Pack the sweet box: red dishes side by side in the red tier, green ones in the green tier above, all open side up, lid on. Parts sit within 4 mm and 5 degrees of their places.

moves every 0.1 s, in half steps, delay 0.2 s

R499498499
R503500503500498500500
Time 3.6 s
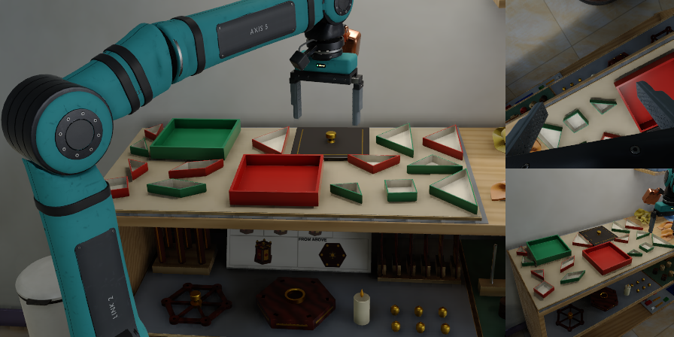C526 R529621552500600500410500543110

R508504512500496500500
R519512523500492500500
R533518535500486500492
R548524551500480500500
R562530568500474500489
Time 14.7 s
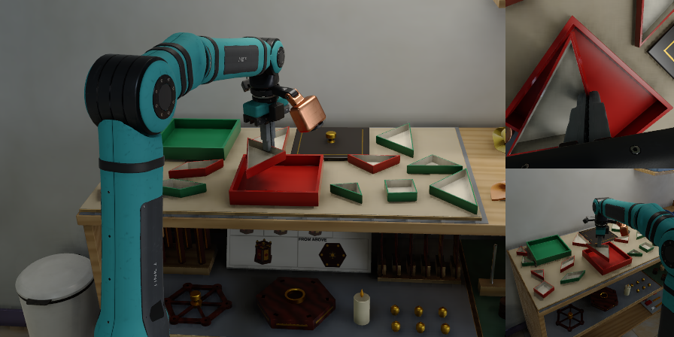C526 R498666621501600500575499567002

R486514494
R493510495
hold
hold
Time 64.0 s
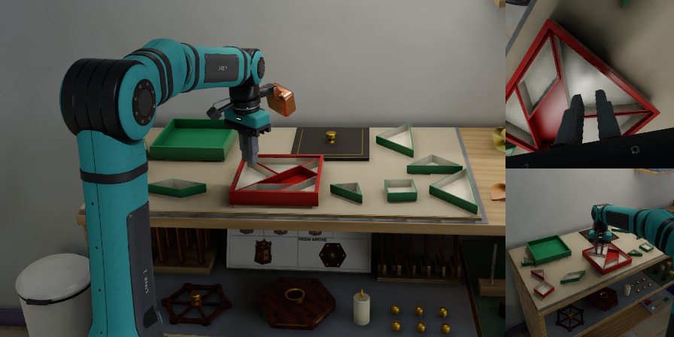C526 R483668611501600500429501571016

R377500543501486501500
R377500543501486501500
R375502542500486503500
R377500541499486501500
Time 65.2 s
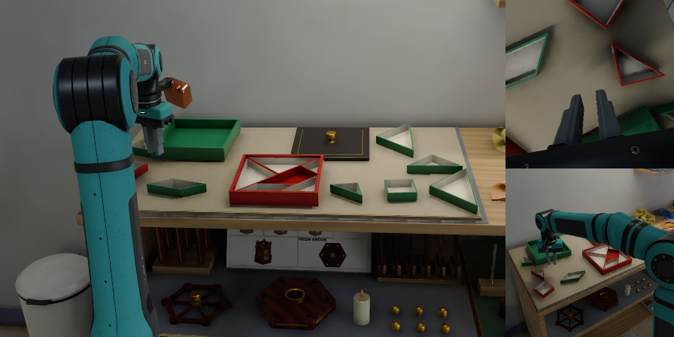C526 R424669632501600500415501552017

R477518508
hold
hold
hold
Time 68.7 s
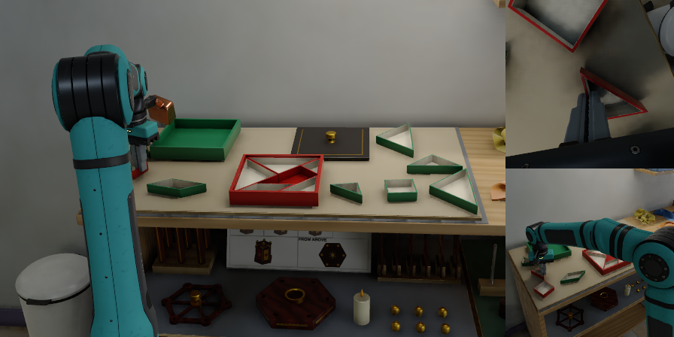C526 R417680634500600500413500549002

R529436487500488500500
R560442477500478500500
R592458467500468500500
R610476463500462500500
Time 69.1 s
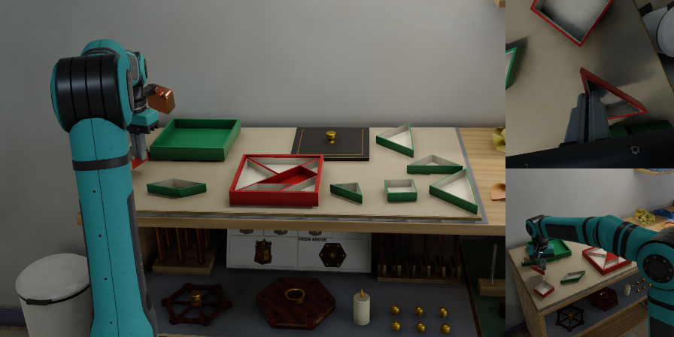C526 R423670632500600500409500543002

R620490459500458500500
R625494458500456500500
R625494458500456500500
R626496460500456500500
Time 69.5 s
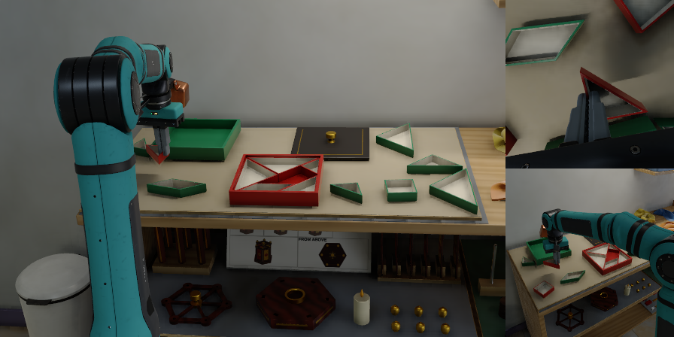C526 R439668627500600500403500523002

R625496458499456499500
R625496458500456497500
R623496457500456497500
R622496458501456499500
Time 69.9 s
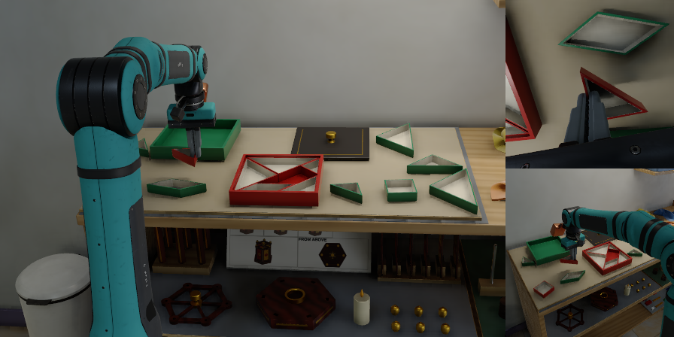C526 R460668620500600500400500498002

R622496458500456500500
R622496458500456500500
R622496458499456499500
R616496458499458499500
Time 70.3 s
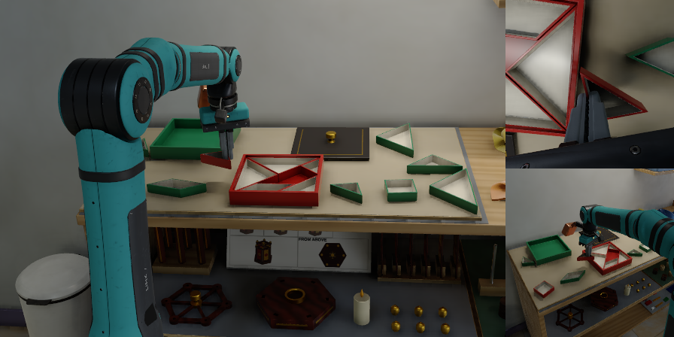C526 R480668614499600500404499473002

R611498458500458497500
R603502459501462499500
R589508464500466500500
R572514472499474499500
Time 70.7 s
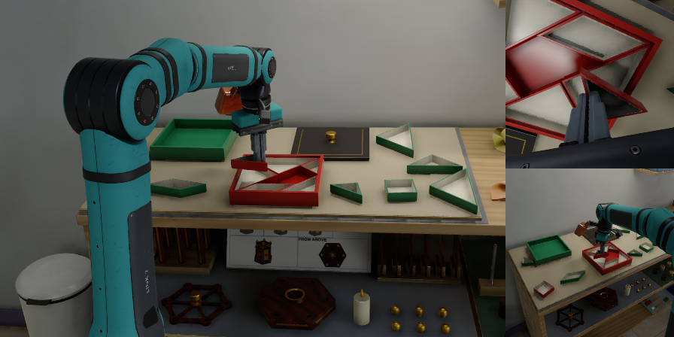C526 R498668607500600501413500451002

R546518482499484499500
R523516490
R509510495
hold
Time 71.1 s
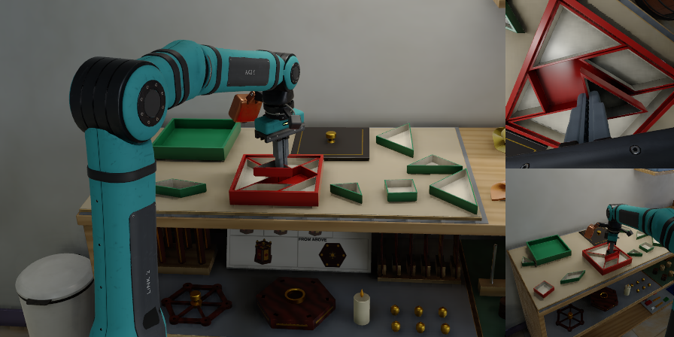C526 R508671603500600500419500441002

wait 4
R499498499
R497498500
hold
hold
R499498499
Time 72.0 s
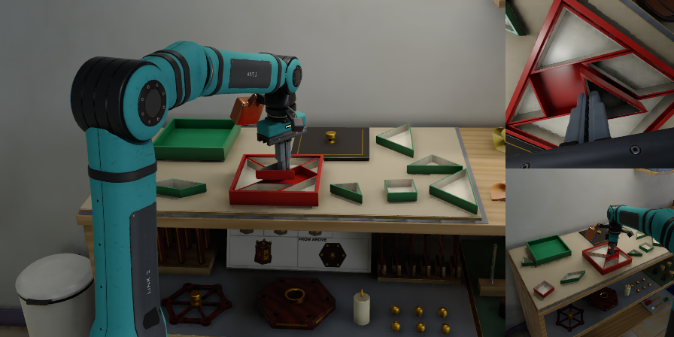C526 R508672603500600500419500441002

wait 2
R501500499
R504504499
R506514497
R506522497
R504528499
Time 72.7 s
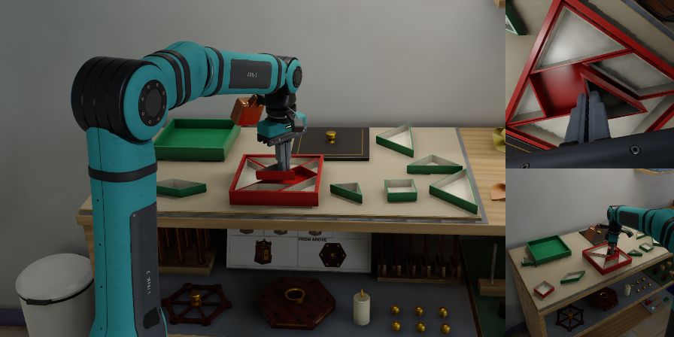C526 R508673603500600500419500441002

R501528499
R501522499
R499514499
hold
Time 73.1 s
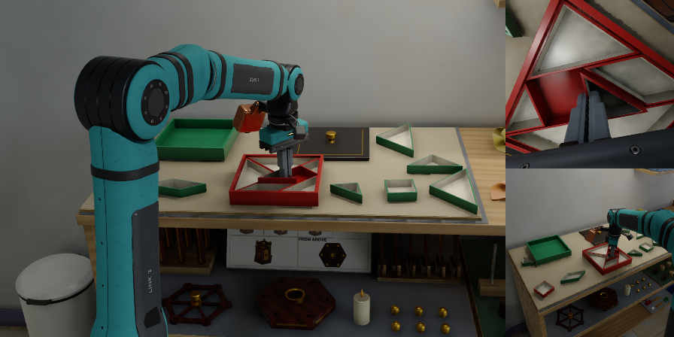C526 R509678603500600500419500441002

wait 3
R499498499
R496500498
R493502498
R493504498
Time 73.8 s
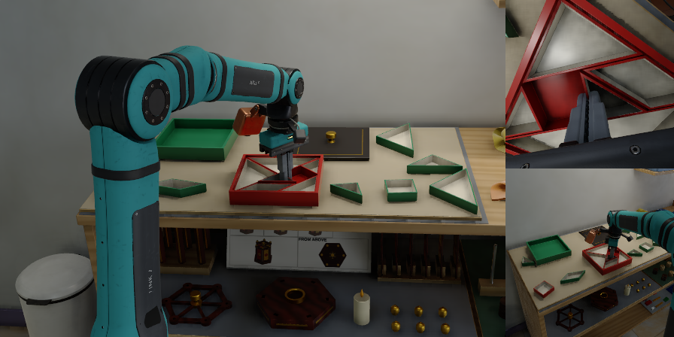C526 R509679603500600500419500441002

R496504498
R499504499
hold
hold
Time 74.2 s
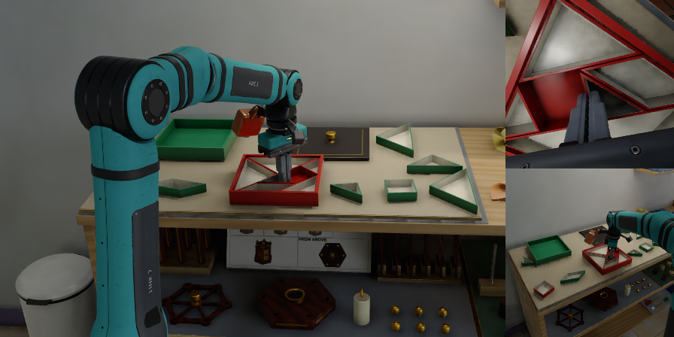C526 R508680603500600500419500441002

hold
R499498499500500500515
R499498499500500500510
hold
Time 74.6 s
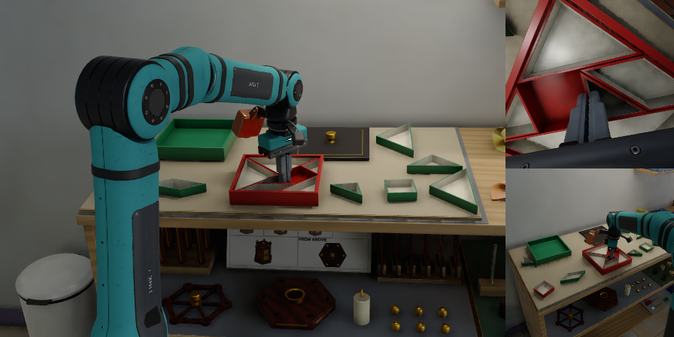C526 R508680603500600500419500441013

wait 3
R499486499
R497474497
R493454495
R483440497500502500500
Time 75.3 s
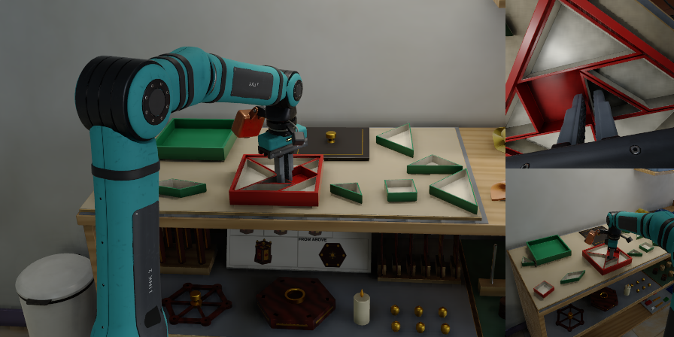C526 R508679603500600500419500441012

R453440500500506500500
R419452501500510500500
R389470504500514500500
R372484506500516500504
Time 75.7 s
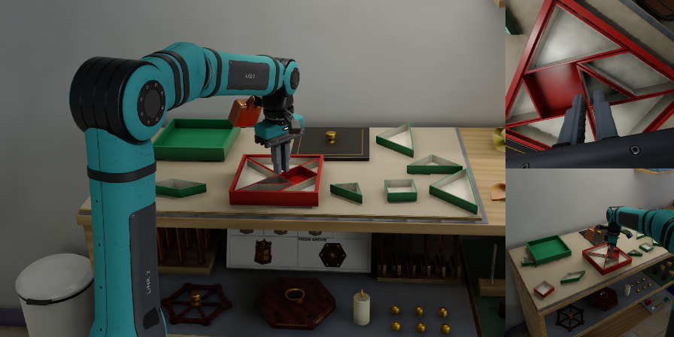C526 R502670603500600500418500443012

R365492510500516500500
R362496510500516500500
R361498509501516501500
R360500507501516501500
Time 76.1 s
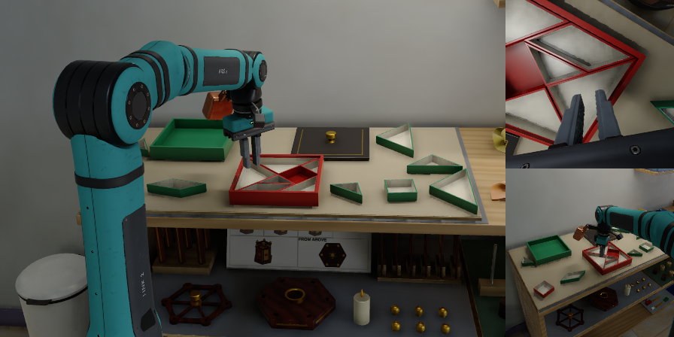C526 R481668605501600500413500451016

R360498507501518501500
R361498509501518501505
R359500510501516501500
R359502510501516501500
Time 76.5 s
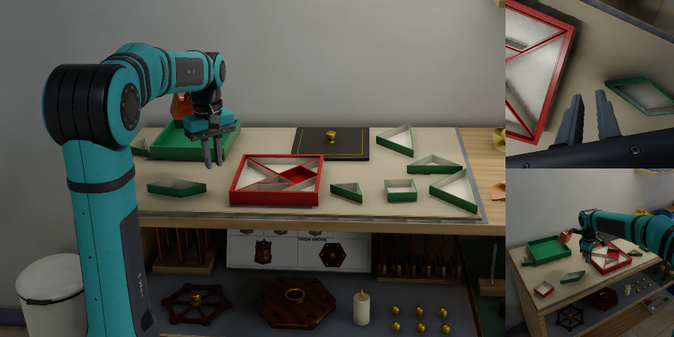C526 R461668606501600500409501458016

R361502509500516503500
R364500509500516503504
R367500509500516503500
R367500509501516501500
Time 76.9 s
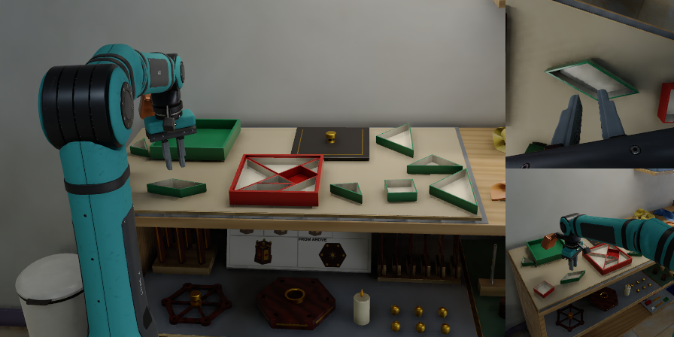C526 R438669608501600500406501467025

R371500508501516501500
R378500507501516501500
R399504506501514501500
R422510507500510503504
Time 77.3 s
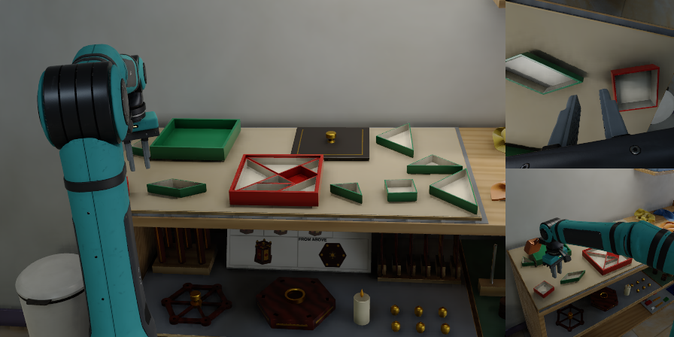C526 R414669610501600500403501477025

R452516504
R476518500
R492512497500502500497
hold
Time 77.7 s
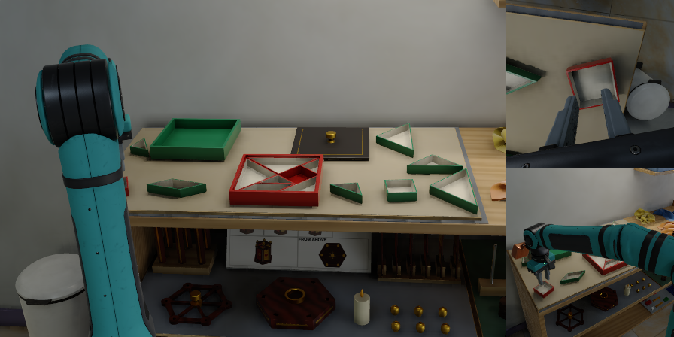C526 R404672611500600500402500481029

hold
hold
hold
hold
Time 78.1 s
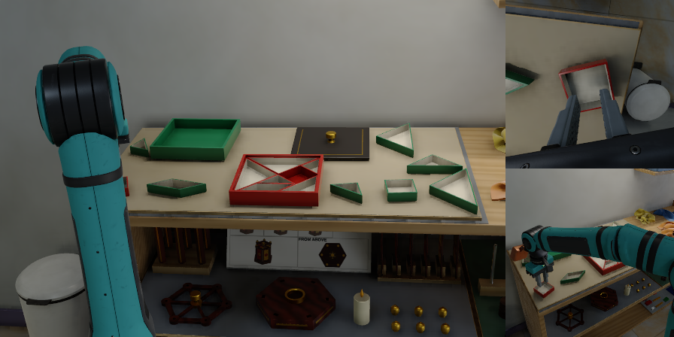C526 R404672611500600500402500481026

hold
hold
hold
R503496497
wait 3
R500498497
hold
R500502497
R502508496500498500500
R503518494
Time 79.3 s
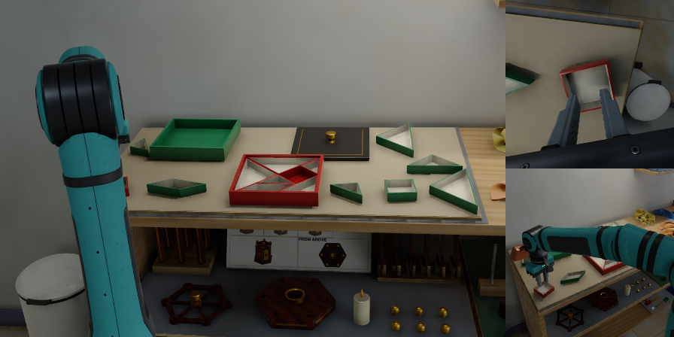C526 R404673611500600500402500481026

R504530496500496500500
R503538497
R501542499
R499536499
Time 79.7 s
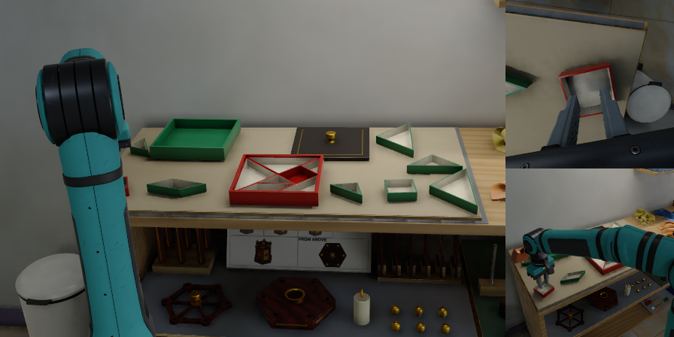C526 R404678611500600500402500480026

R499526496
R499514496
hold
hold
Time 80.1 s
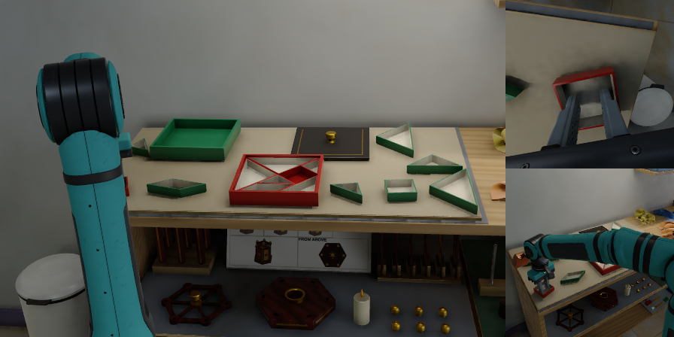C526 R404682611500600500402500479026

hold
hold
R501498499500500500521
hold
hold
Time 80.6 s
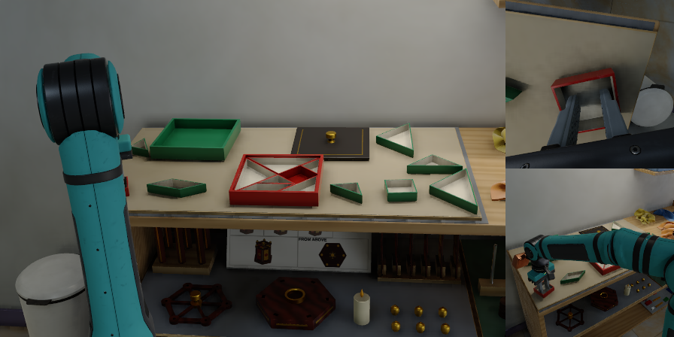C526 R404683611500600500402500479029

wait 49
R500494497
R500490497
R500482497
R499478499
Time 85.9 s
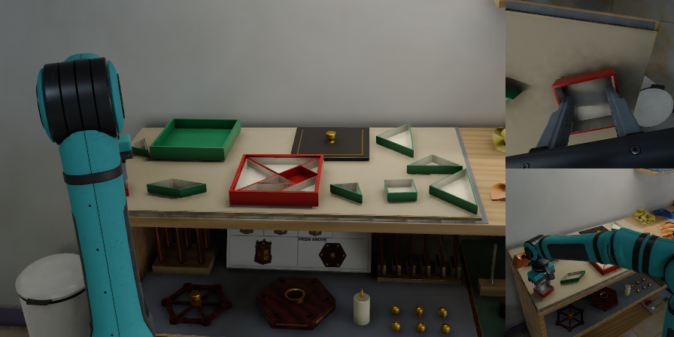C526 R404682611500600500402500479042

R500474497
R500474497
R502478496
R501482499
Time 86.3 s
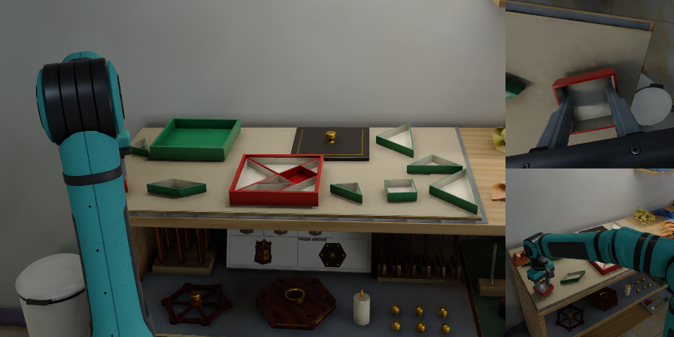C526 R404679611500600500402500479042

hold
hold
hold
hold
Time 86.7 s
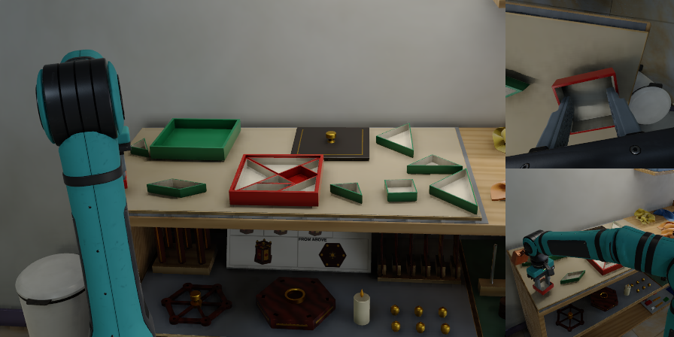C526 R404677611500600500402500479042

R500486497
R502476496
R513460496501498501500
R530452497
R561458495500494500500
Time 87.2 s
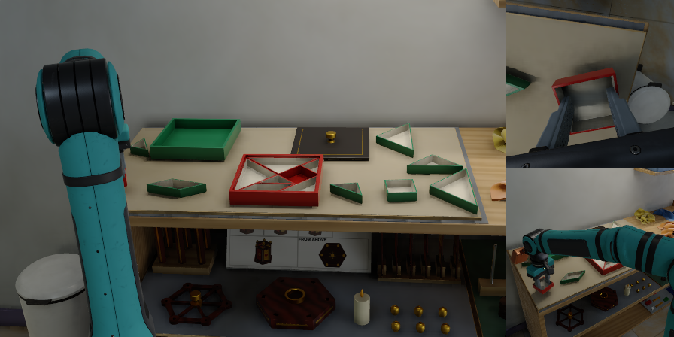C526 R405673611500600500402500479042

R591470495500490500500
R615482495500488500500
R626490492500486500500
R632494492500486500500
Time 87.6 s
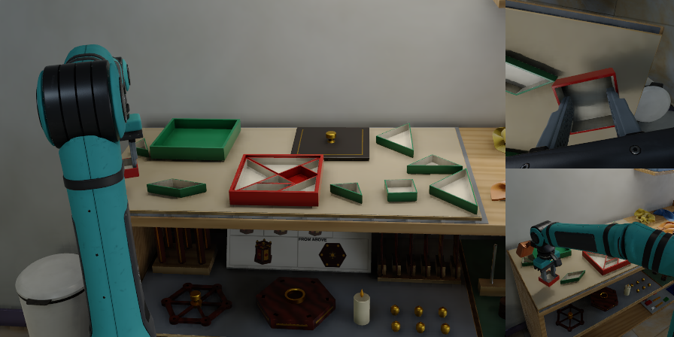C526 R417669610500600500403500475042

R632498492501486499500
R632498492501486499500
R631498491500486497500
R631496491500486497500
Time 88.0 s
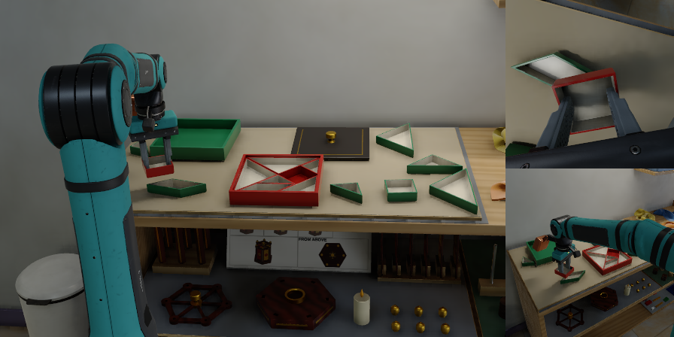C526 R441669609499600500406499466042

R632494492499486499500
R630496494500486500500
R632496495500484500500
R632496495501484499500
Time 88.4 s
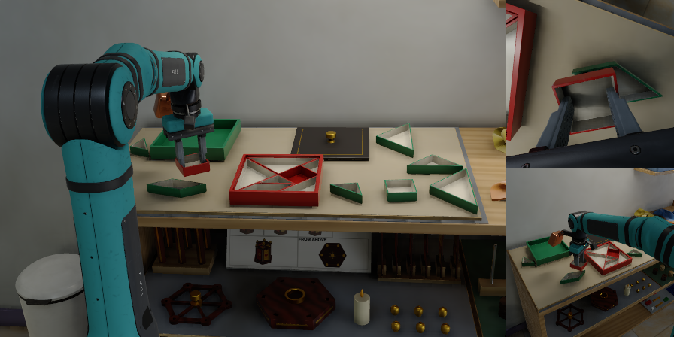C526 R462668608499600500409499459042

R633496497500486497500
R633496497500486497500
R633496497500486497500
R633498497500486497500
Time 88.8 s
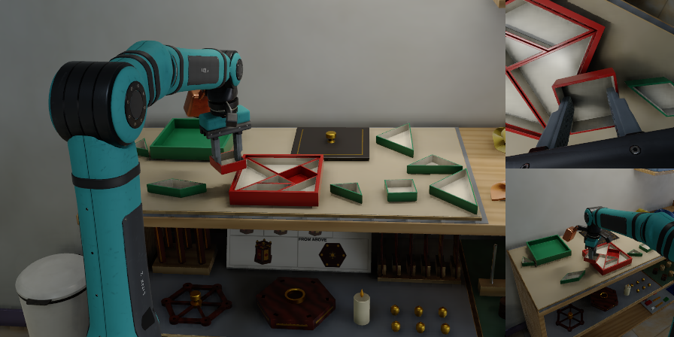C526 R481668608499600500412499452042

R630498497500486497500
R625500496499486499500
R616500496500486500500
R596508495500488500500
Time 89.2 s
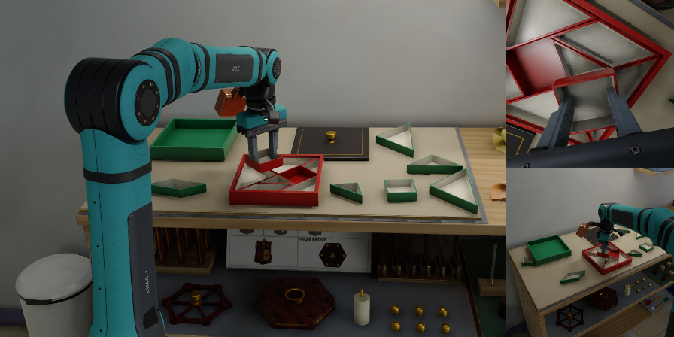C526 R504668608500600500417500444042

R572518496
R543522496
R521522497500498497500
hold
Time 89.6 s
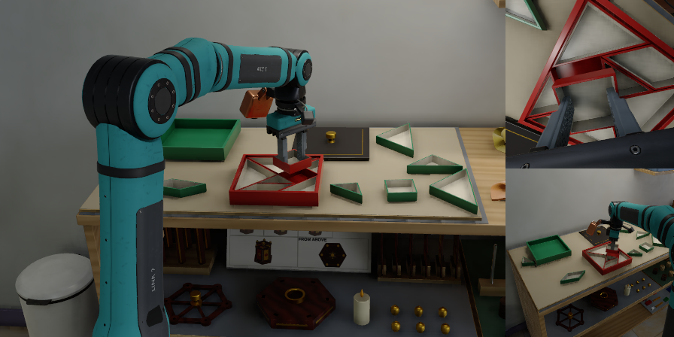C526 R515671607499600500419499441042

R501506499
hold
hold
hold
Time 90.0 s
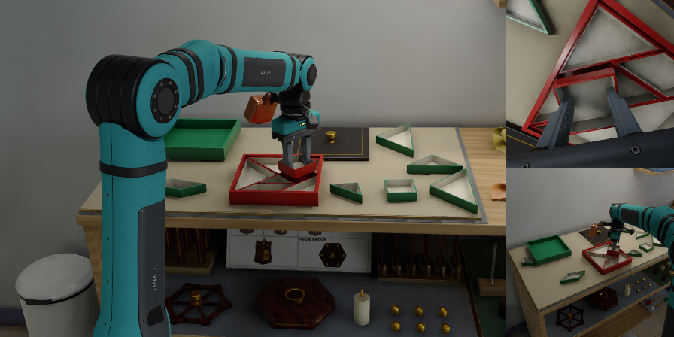C526 R516673607500600500420500441042

hold
hold
hold
R497498500
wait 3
R500502497
R502506496
R502516496
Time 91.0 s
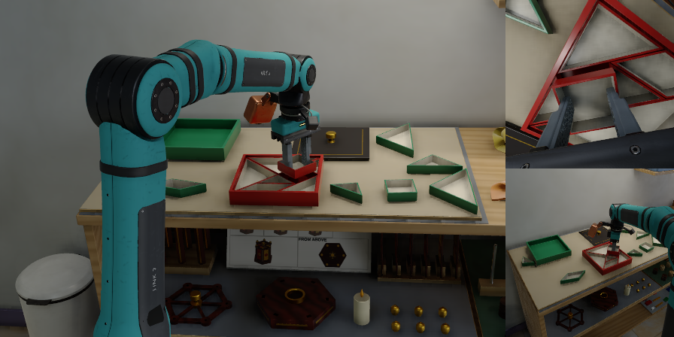C526 R516673607500600500420500440042

R502520496
R501520499
R501514499
R500508497
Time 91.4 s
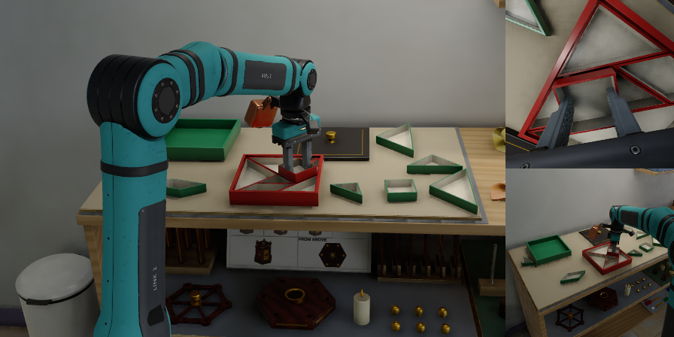C526 R517676607500600500420500441042

hold
hold
hold
R497500500
